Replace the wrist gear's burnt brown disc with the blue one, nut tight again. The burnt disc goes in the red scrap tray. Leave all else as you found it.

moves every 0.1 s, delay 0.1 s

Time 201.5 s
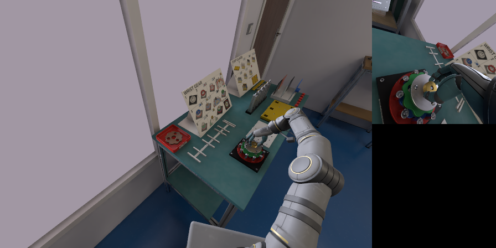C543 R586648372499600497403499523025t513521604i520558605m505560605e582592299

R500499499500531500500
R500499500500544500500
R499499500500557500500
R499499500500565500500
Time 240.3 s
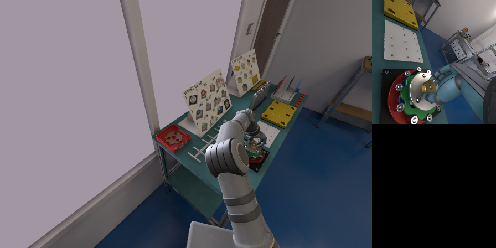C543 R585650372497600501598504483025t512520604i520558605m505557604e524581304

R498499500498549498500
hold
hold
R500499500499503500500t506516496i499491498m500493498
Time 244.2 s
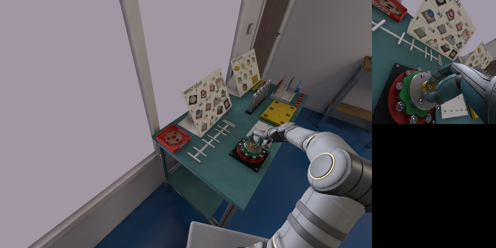C543 R586650372501600499473501596026t512520604i520559605m505559605e571565284

R500500500499545500500t504530488i498484495m499485494
R500500500500545500500i498483495
R500500500501541500500
R501500500501537500500
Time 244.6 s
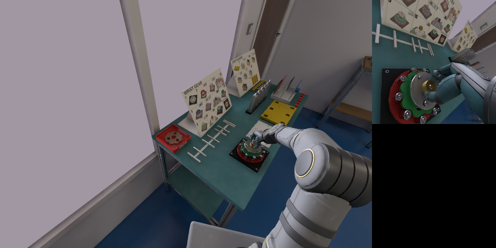C543 R586650372499600498518502598024t512522604i521558605m504558604e557561286

R501500501500536500500
R501500501500535499500
R501500501500535499500
R501500501500535499500
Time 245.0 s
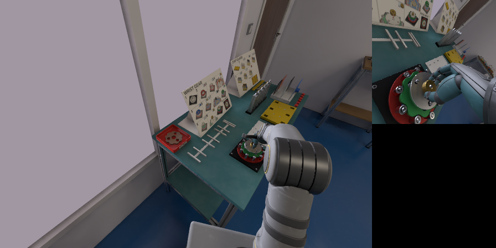C543 R585650372498600498550503587024t511522604i521558605m504558604e545561289

R501499501500535499500t506530488e446526520
R501500501500535499500
R500499501500535498500
R500499500500535498500
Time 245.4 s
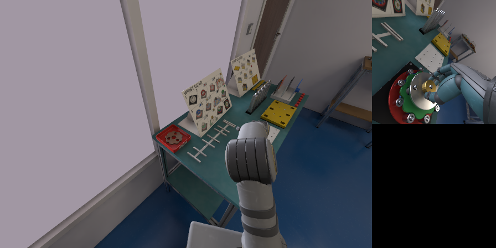C543 R585650372498600499579503562023t510522604i522557605m504557604e529568295

R500500500499535499500t508529488m501486495
R501500500499535499500
R500500500499531499500t510528489i496485495m500487495
R500500500500525499500t510526490i496486495m499487495
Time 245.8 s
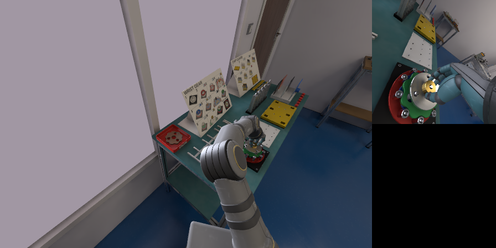C543 R585650372498600499596502528023t509522604i522557605m506558605e519578300

R500500500500519500500t511525491i496487496m499488496
R501500500500499500500t511524492
Rt512524491
hold
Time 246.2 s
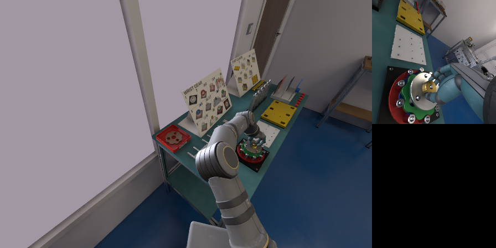C543 R585650372499600500600501508024t508522604i521557605m505558605e518583304

Rt512524491
hold
Rt510521493i497489497m500490496
Rt504509498i499495499m500496499
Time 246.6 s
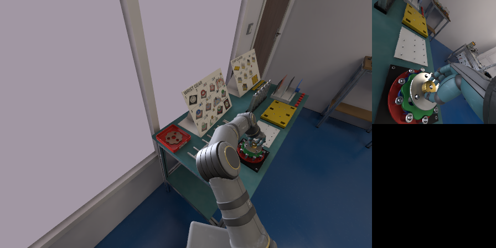C543 R585650372499600499599501515025t510521604i520558605m505558605e518582303

Rt499500500i500501500m500501500
Rt500499500m500501500
Rt501499500i500502500m500502500
Rt501498500i500502500m500502500
Rt501495500i500504500m500504500
R501499500t502489500i500509500m500509500
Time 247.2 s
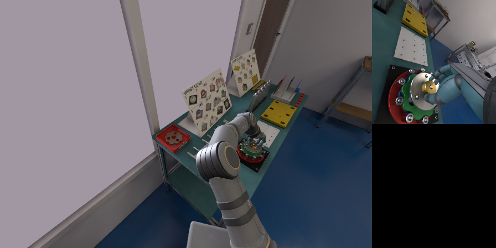C543 R585650372499600499599501514030t510518604i521561605m505561605e518582303

Rt502486500i499514500m500514500
Rt502488500i499512500m500512500
hold
Rt501497500
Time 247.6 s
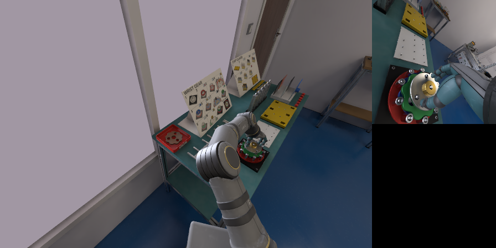C543 R585650372499600499599501514058t512504604i520574605m505575605e518582303

hold
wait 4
R500498500500497500500
R500494500500494500500
R500487499500489500500
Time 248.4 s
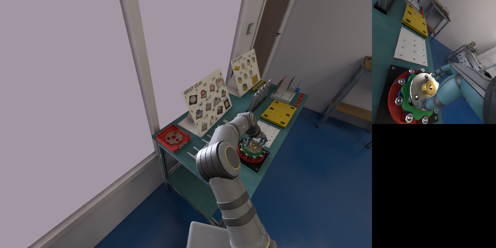C543 R585649372499600499599501516061t512502604i520576605m505576605e518582303

R500479497500484500500
R498467490500479500500
R494457481500475500500
R491454472500476500500
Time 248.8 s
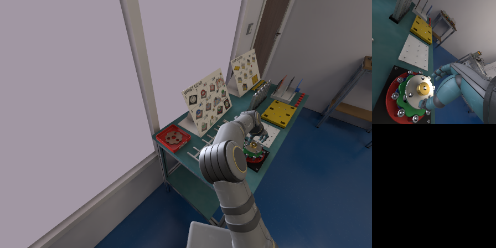C543 R584642371499600499594501533061t513502604i520576605m505576605e519575298

R489457467500479501500
R490466469500484501500
R493475475499488501500
R496485483499493501500
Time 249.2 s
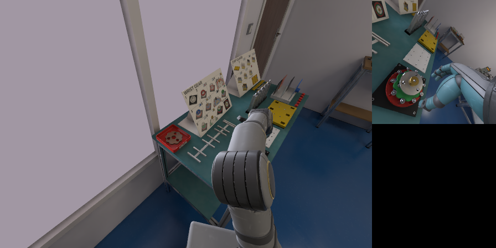C543 R581629361499600500585501553061t513502604i520576605m505576605e522561282

hold
hold
hold
hold
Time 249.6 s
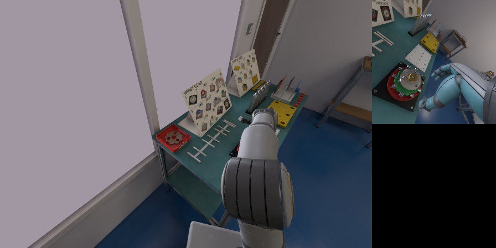C543 R580626358498600499582502557061t513502604i520576605m505576605e524557275

hold
hold
hold
hold
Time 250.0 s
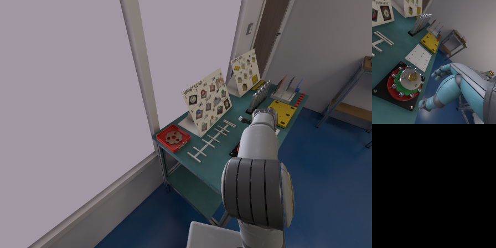C543 R580626358498600499582502557061t513502604i520576605m505576605e524557275

hold
hold
hold
hold
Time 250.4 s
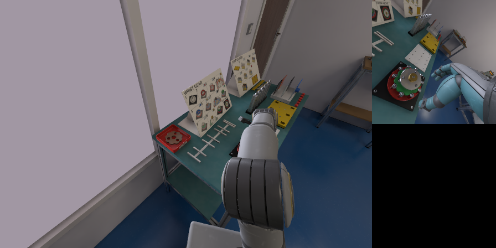C543 R580626358498600499582502557061t513502604i520576605m505576605e524557275

done
